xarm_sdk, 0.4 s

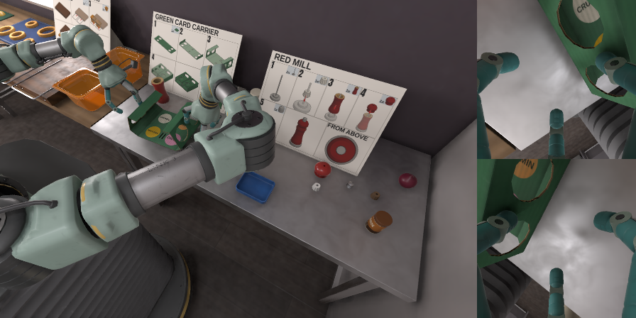R 549 -154 81, 0 34 -94, 0 -94 -34, 87, tips 0 -53 147, 44 26 147, -44 25 147. L 550 156 81, 0 -35 -94, -1 -94 35, 87, tips 0 53 146, 44 -26 146, -44 -25 147. Base. Camera 91 -525 682, 53 26 -81, 43 -90 0
right.set_servo_cartesian([548.6, -154.5, 81.4, -159.9, -0.1, -0.2])
right.set_gripper_position(520)
right.move_thumb(0.0, -52.7, 146.8)
right.move_index(44.2, 25.5, 146.5)
right.move_middle(-44.0, 25.4, 146.6)
left.set_servo_cartesian([549.8, 156.1, 80.9, 159.8, 0.1, -0.5])
left.set_gripper_position(521)
left.move_thumb(0.0, 52.8, 146.3)
left.move_index(44.2, -25.5, 146.4)
left.move_middle(-44.2, -25.3, 146.8)
base.move(0.0, 0.0, 0.0)

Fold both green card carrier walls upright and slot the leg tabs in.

right.set_servo_cartesian([548.6, -98.4, 49.8, -145.8, -0.2, -0.2])
right.set_gripper_position(557)
right.move_thumb(0.0, -58.5, 146.7)
right.move_index(45.3, 26.1, 146.4)
right.move_middle(-45.1, 25.9, 146.5)
left.set_servo_cartesian([549.4, 99.6, 50.2, 146.1, 0.1, -0.6])
left.set_gripper_position(557)
left.move_thumb(0.0, 57.5, 145.7)
left.move_index(45.2, -26.2, 146.3)
left.move_middle(-45.2, -25.8, 146.8)
